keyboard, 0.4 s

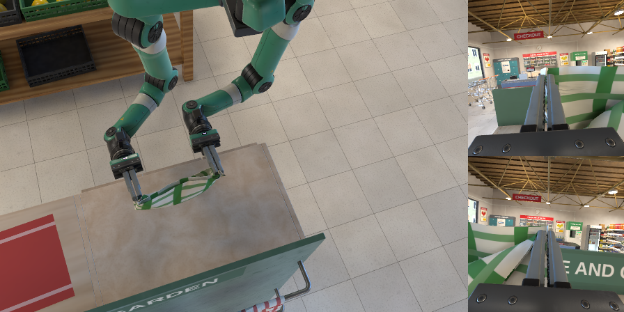R -166 1127 442, 35 -35 -87, -93 0 -38, 3. L 45 1128 520, 32 -27 -91, -94 0 -33, 3. Base. Camera 2488, 7 89 45, 100 -8 0

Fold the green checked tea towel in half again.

R> d8 f38 s22 i14 j6 x3 L> d7 f38 s23 i14 j5 x3
